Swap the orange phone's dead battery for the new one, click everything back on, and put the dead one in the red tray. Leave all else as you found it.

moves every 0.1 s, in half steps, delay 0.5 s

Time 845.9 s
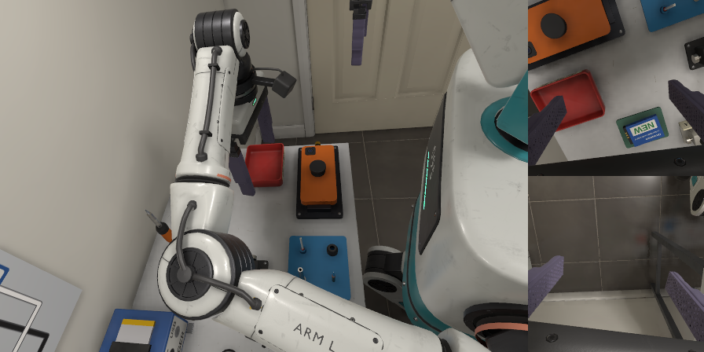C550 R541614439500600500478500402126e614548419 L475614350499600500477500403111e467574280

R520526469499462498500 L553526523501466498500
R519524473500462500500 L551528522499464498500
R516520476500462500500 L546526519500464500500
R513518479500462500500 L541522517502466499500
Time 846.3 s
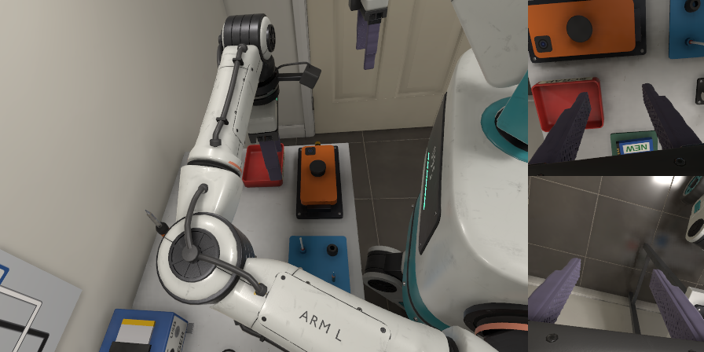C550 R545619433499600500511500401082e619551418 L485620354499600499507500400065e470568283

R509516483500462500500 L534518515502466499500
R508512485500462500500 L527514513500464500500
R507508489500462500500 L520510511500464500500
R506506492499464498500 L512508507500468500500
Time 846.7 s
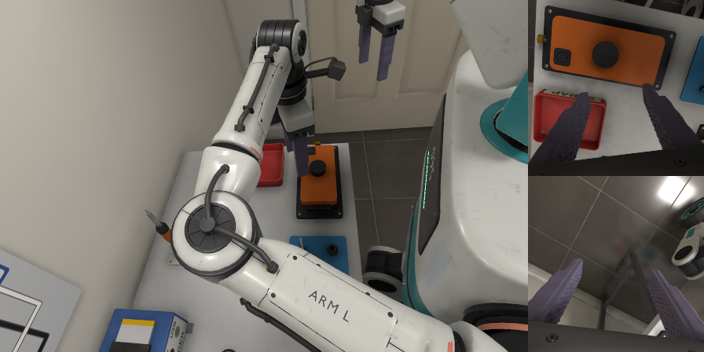C550 R549624427500600500539500408082e623552415 L496625359499600499533499406065e473570289

R503504495499478498500 L506504505500482500500
L502502501502494499500
R500500500 L500500500
hold
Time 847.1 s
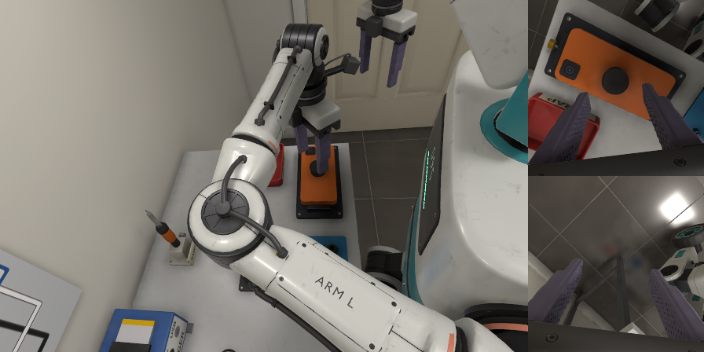C550 R551627424500600500561500421082e626554414 L502628362499600499554500416065e475571293

hold
hold
hold
R502500499
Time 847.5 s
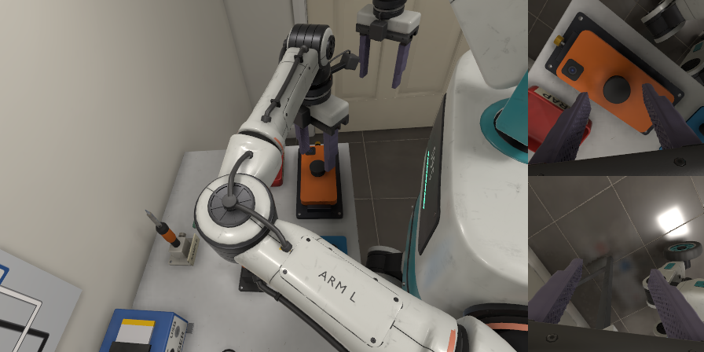C550 R551628423501600500572500430082e626554415 L504629362500600500564500423065e476571293

hold
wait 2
Re503508503
Re505530511
Re505548517
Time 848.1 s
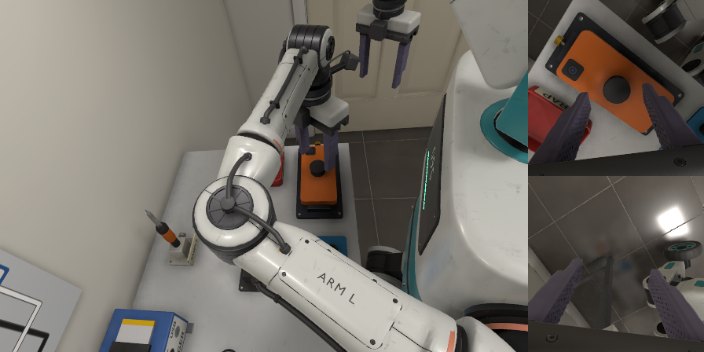C550 R552628423501600500571499430082e626554414 L503629362500600500564500423065e475571293

R501500502500500500500e503548516
Re500544515
Re498544515
Re496540514
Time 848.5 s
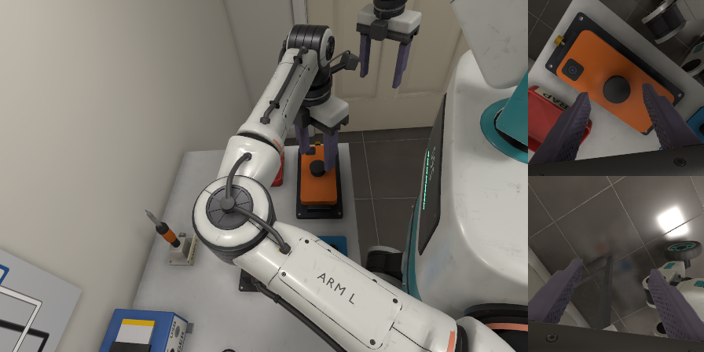C550 R552628423500600500571500430082e626557415 L503629362500600500564500423065e475571293

Re495538512
Re495534510
Re492528509
Le502490501
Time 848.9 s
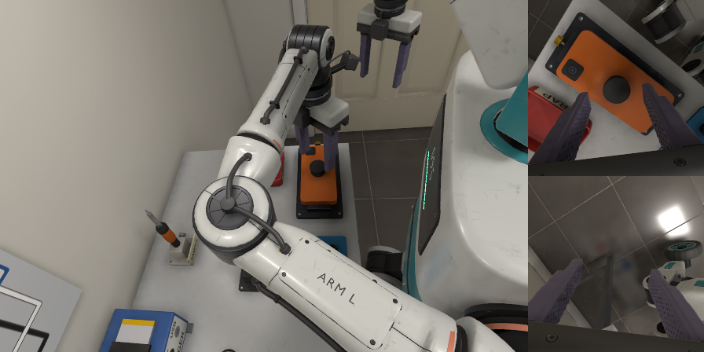C550 R552627423500600500571500430082e626567419 L503629362500600500564500423065e475571293

hold
hold
hold
L499518498
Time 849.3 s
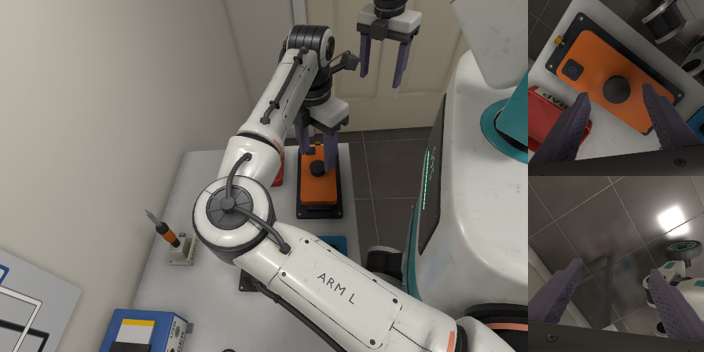C550 R552627423500600500571500430082e625574421 L503629362500600500564500423065e475572293

L499534498
L499538498
L499534498
L500526500
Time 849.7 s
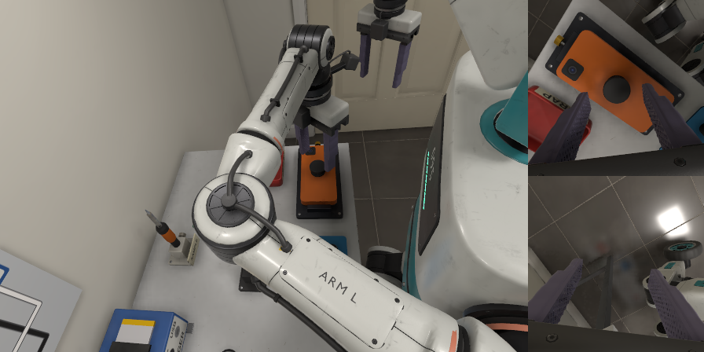C550 R552627423500600500571500430082e625575421 L503629362500600500564500423065e476570293

L500518500
L499510498
hold
L500500500
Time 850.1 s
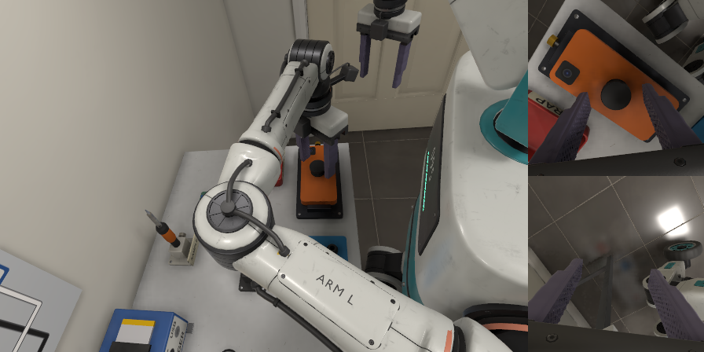C550 R552627423500600500571500430082e625575421 L503637362500600500564500423065e475574293

L500500500500502500460
L500500500500502500460
L500500500500500500460
hold
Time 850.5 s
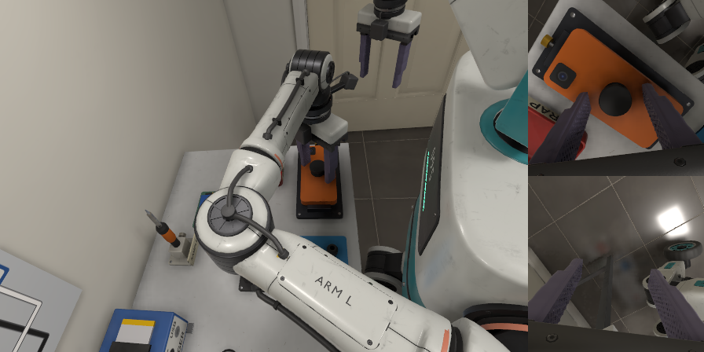C550 R552627423500600500571500430082e625575421 L503639362500600500564500423065e474576292

L500500500500500500460
L500500500498500501462
L502498499
L502490499
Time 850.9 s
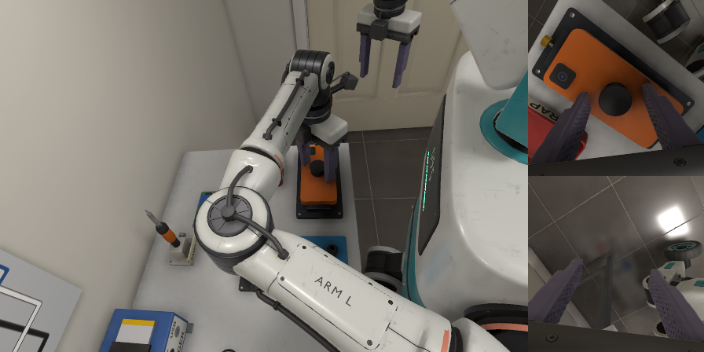C550 R552627423500600500571499430082e625575421 L503639362500600500563500422059e474576292

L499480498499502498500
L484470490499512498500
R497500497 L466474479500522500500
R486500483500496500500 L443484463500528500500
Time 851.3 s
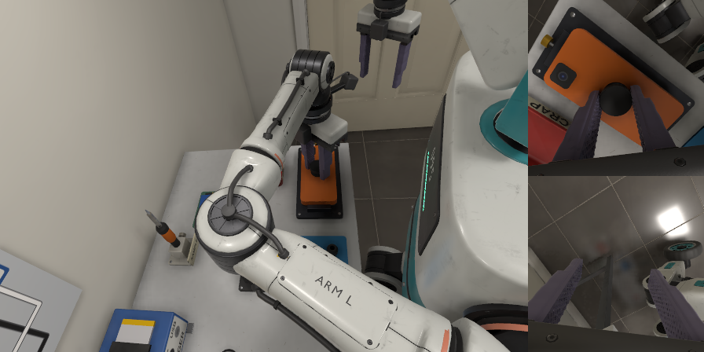C550 R552628423500600500571499430082e625575421 L503639362499600500563500423036e475576293

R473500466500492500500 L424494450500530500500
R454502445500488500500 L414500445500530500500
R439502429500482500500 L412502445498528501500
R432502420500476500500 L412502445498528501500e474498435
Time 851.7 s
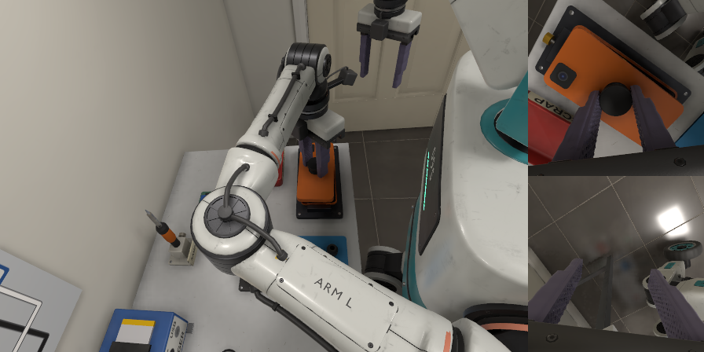C550 R551628423500600500571500430082e625575421 L500634360500600500556500417037e473574290

R431502417500472500500 L415500447498530501500
R430500415498470501500e368528532 L427504453500530500500
R430500415498468501500e361522517 L440514462500528500500
R430502415498468501500e358514502 L464522478499528502500
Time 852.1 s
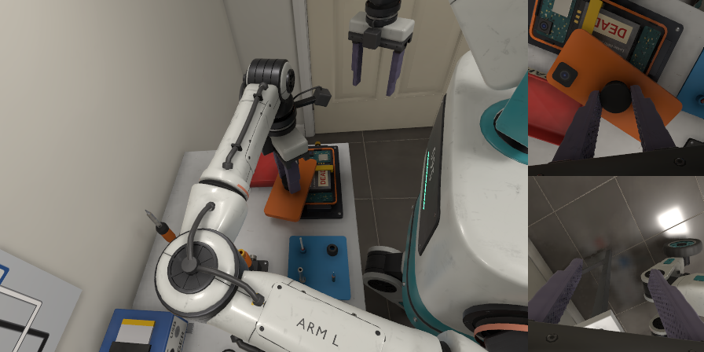C550 R542628412500600500578500437082e613578428 L482634348500600500536500407036e465575276

R429504413498468501500e368500492 L486528490498528501500
R430502415498468501500e380476482 L498518499500518500500
R433502418501470502500e391464473 Le499502498
R440504426501474502500e407472470
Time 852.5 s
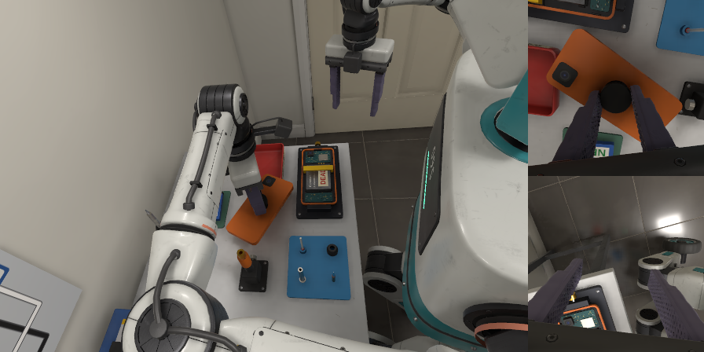C550 R527628393501600500590500456082e584585435 L466635338500600500515500401036e461576264

R450508438498480501500
R464516459496486501500
R481524479499490502500
R493516492
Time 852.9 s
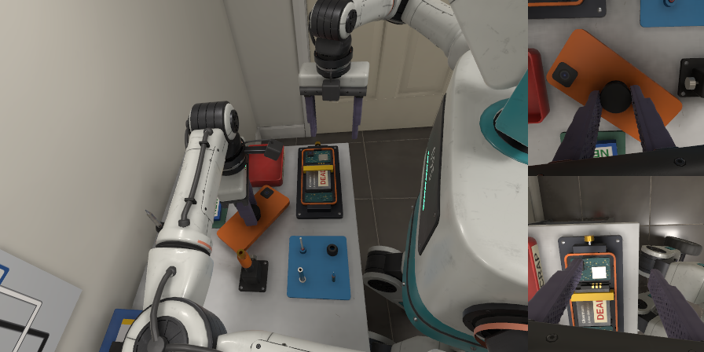C550 R512628375501600501598499478082e556581432 L464639337500600500502500400036e460578262

hold
R500500500498500501500
hold
hold
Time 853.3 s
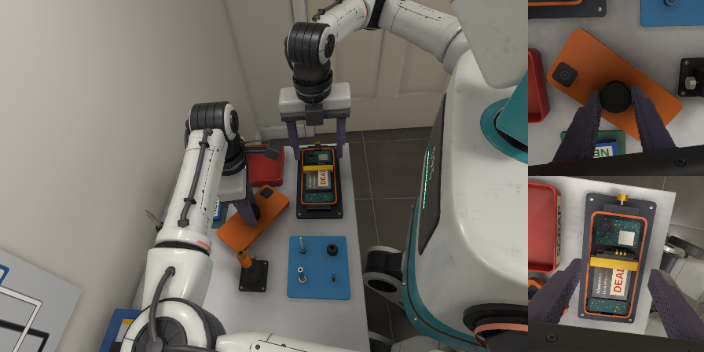C550 R504632365501600500599499490082e544581426 L464639337500600500502500400036e460578262

R499516502 L500508500
R499534502 L500518500500502500500
R501538502 L500520500
R501532502500502500500 L500516500
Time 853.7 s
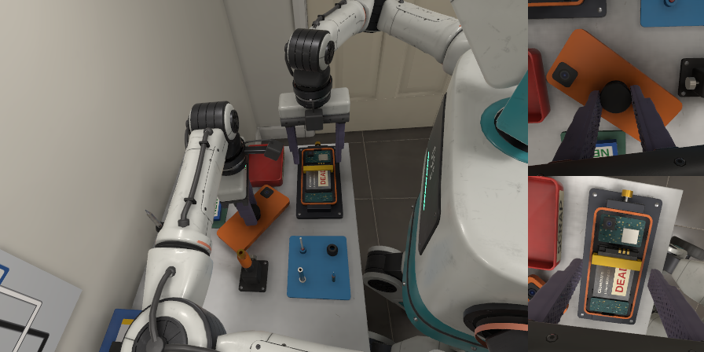C550 R504632365500600500600500491082e544581426 L464639337500600500502500400036e460578262

R502524501 L500514500
R501518502 L498512501
R500510500
hold
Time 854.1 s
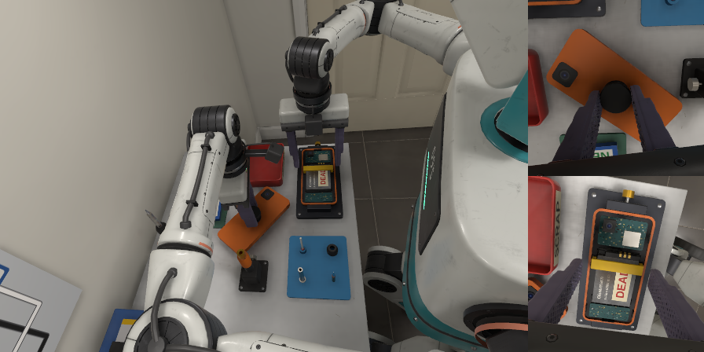C550 R503638365500600500600500490082e545584427 L464642337500600500501500400036e460579262

hold
R500500500500500500460 L499500498500500500528
R500500500500500500460
R500500500500500500460
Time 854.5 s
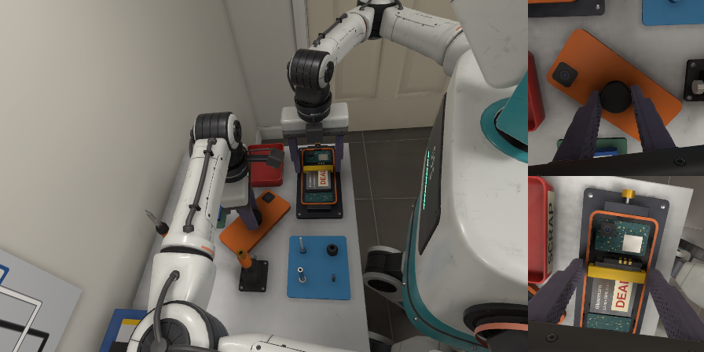C550 R504642366500600500599500490082e546586427 L464644337500600500501500400036e460581262

hold
R500500500500500500460
R498500501500500500490
R498498501500500500490 L500498500
R498492501501500502490 L500480500
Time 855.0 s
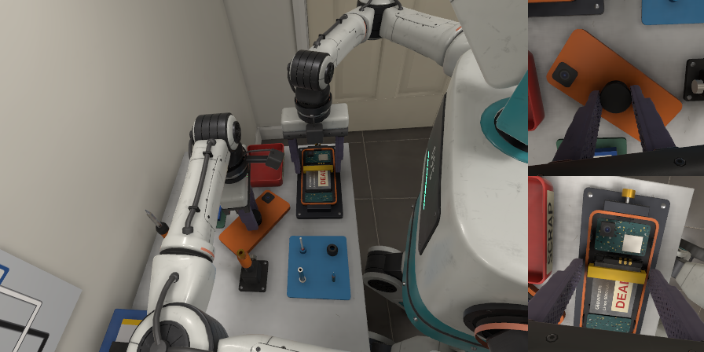C550 R504642366500600500599500490081e546586427 L464644337500600500501500400038e460581262

R499484498 L500458500
R500478492 L501432502
R499474484 L502414499
R497476463 L501408489
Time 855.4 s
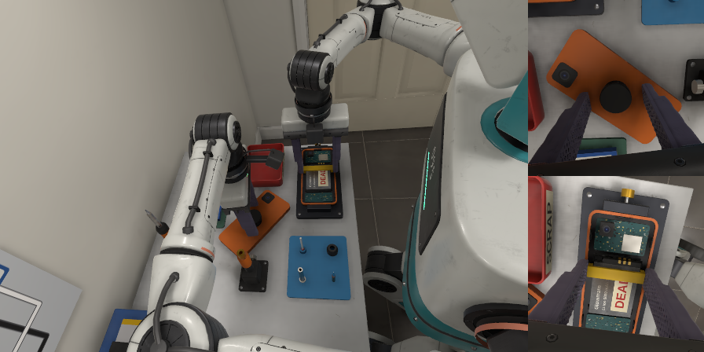C550 R504642366501600500599499490069e545586427 L464644337500600500501500400064e460581262

R497484442 L501416475e504454484
R496492426 L497442442498502501500e501450448
R497498421 L496470413e496468418
R496500420 L498488398500506500500e495492401
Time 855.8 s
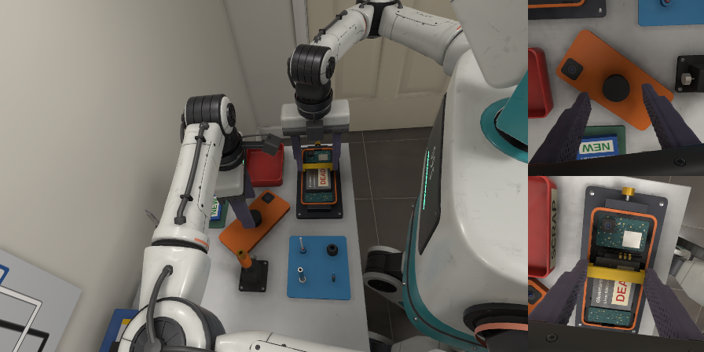C550 R503638364500600500599500490069e543584426 L464630337500600500501500400064e461574262

R496502420 L499498396499508498500e498510398
R496506424 L499502394499510498500e506512398
R497512434 L498502396499512498500
R499524456 L499500406498512499500
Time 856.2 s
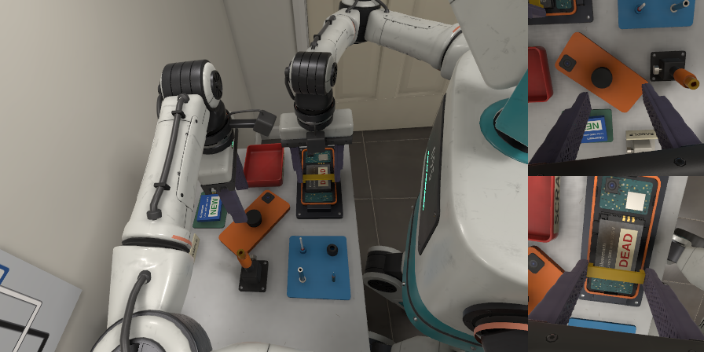C550 R503635349500600500599500490069e530583417 L464617325499600500500500400064e461565252

R499536477 L499502421498510499500
R500534492e499514498 L499502442498508501500
R499524498e501506502 L500500458
R501514502 L500500479498502499500
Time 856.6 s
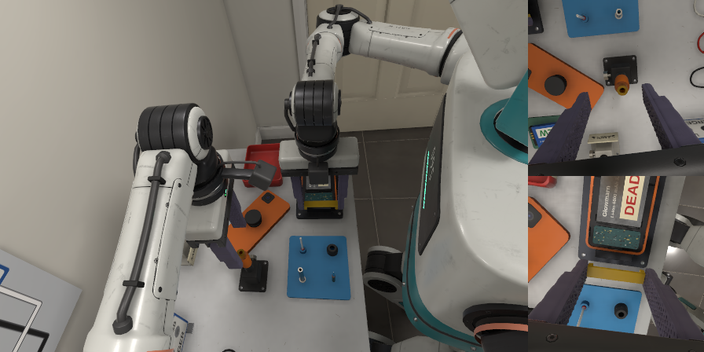C550 R502637333500600500599500490069e519582405 L463617303499600501492501400064e462567229

hold
hold
hold
R500500500
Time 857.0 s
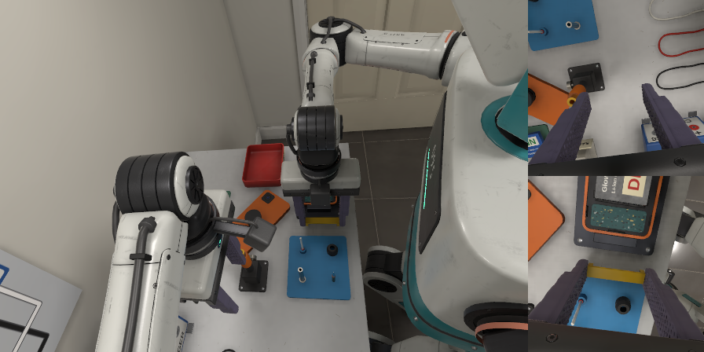C550 R502643330500600500599500490069e517585403 L463617289499600501487500401064e465569216

hold
R500504500
R499514498
R502518499
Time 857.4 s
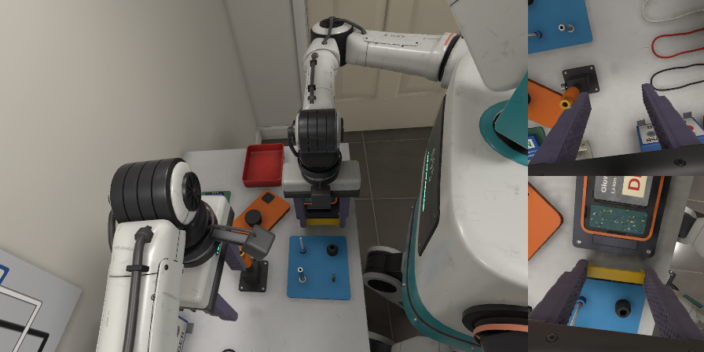C550 R502644330500600500599500490069e518585403 L463617288500600500486500401064e466570216

R502518499
R500512500500500500514
R500506500
hold
hold
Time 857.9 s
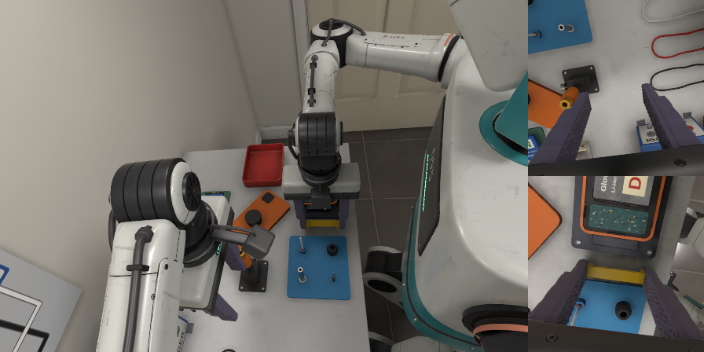C550 R502647330500600500599500490069e517587403 L463617288500600499486499401064e465570216

hold
hold
R500488500
R500466500
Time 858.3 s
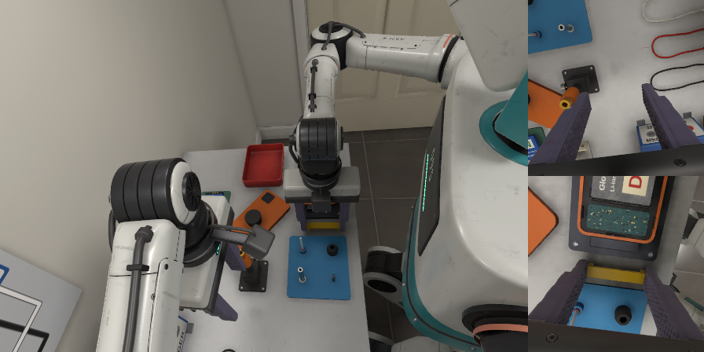C550 R502648330500600500599500490069e518587403 L463617288500600500486499401064e465570216

R499452511
R501452529
R501464558499500498487
R502482589
